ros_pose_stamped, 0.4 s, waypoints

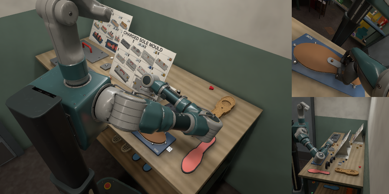R 269 -85 19, -4 -10 -99, -94 33 0, 9, tips 17 30 107, 18 63 108, 6 45 63, -10 43 56, -22 42 51. Base. Camera -270 -401 772, 65 34 -68, 46 -89 -1
pose: {position: {x: 0.2694, y: -0.0852, z: 0.0195}, orientation: {x: 0.578, y: -0.814, z: 0.030, w: 0.045}}
gripper: {position: 0.0089}
thumb: {thumb_x: 0.0172, thumb_y: 0.0301, thumb_z: 0.1067}
index: {index_x: 0.0177, index_y: 0.0626, index_z: 0.1084}
middle: {middle_x: 0.0061, middle_y: 0.0454, middle_z: 0.0629}
ring: {ring_x: -0.0100, ring_y: 0.0425, ring_z: 0.0561}
little: {little_x: -0.0217, little_y: 0.0415, little_z: 0.0513}
base: {forward: 0.0000, left: 0.0000, turn_left: 0.000}

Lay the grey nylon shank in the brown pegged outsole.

pose: {position: {x: 0.2695, y: -0.0846, z: 0.0222}, orientation: {x: 0.578, y: -0.814, z: 0.030, w: 0.045}}
gripper: {position: 0.0102}
thumb: {thumb_x: 0.0172, thumb_y: 0.0290, thumb_z: 0.1068}
index: {index_x: 0.0177, index_y: 0.0635, index_z: 0.1084}
middle: {middle_x: 0.0061, middle_y: 0.0455, middle_z: 0.0630}
ring: {ring_x: -0.0103, ring_y: 0.0424, ring_z: 0.0562}
little: {little_x: -0.0212, little_y: 0.0410, little_z: 0.0516}
